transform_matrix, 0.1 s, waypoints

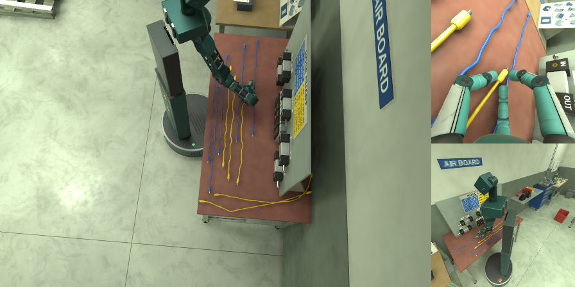R 386 -147 22, 63 56 -55, 78 -46 42, 24, tips 0 -21 152, 18 10 152, -18 10 153. Base. Camera -346 -1001 2122, 15 26 -95, 90 -43 3
matrix: 0.018 0.780 0.625 0.386 0.688 -0.463 0.558 -0.147 0.725 0.420 -0.546 0.022; gripper: 0.024; thumb: 0.000 -0.021 0.152; index: 0.018 0.010 0.152; middle: -0.018 0.010 0.153
base: 0.000 0.000 0.000

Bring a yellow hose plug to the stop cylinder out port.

matrix: 0.013 0.785 0.619 0.387 0.689 -0.455 0.563 -0.147 0.724 0.420 -0.547 0.020; gripper: 0.025; middle: -0.018 0.010 0.152
